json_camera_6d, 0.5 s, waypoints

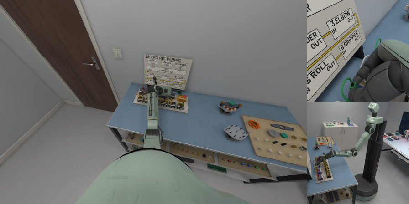R 108 -114 993, -6 -4 100, 100 3 6, 2, tips 19 41 149, 21 71 150, 9 54 75, -14 52 67. Base. Head -8 50. Camera 777, 0 -65 -76
{"arm": {"position": [0.108, -0.114, 0.993], "rotation": [0.037, -0.999, -0.038, 0.997, 0.034, 0.063], "gripper": 0.002, "thumb": [0.019, 0.041, 0.149], "index": [0.021, 0.071, 0.150], "middle": [0.009, 0.054, 0.075], "ring": [-0.014, 0.052, 0.067]}, "base": [0.000, 0.000, 0.000], "head": [-0.133, 0.869]}

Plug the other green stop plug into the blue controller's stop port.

{"arm": {"position": [0.106, -0.112, 0.996], "rotation": [0.037, -0.999, -0.038, 0.997, 0.035, 0.064], "gripper": 0.000, "thumb": [0.021, 0.050, 0.146], "index": [0.023, 0.062, 0.148], "middle": [0.008, 0.053, 0.076], "ring": [-0.014, 0.052, 0.067]}, "base": [0.000, 0.000, 0.001], "head": [-0.131, 0.869]}
